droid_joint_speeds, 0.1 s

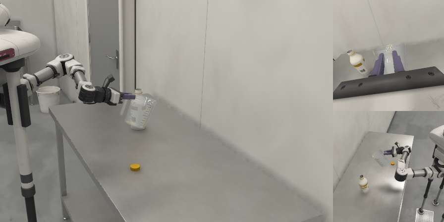R joints 10 102 90 132 -24 -102 79, 501 -477 299, 78 -58 -21, -60 -80 0, 22. Torso joints 687. Camera -1137 -1161 899, 89 28 -35, 31 -95 3

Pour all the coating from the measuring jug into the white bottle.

[0.48, -0.08, 0.39, -0.19, 0.51, -0.20, -0.27, 1.00, 0.000]
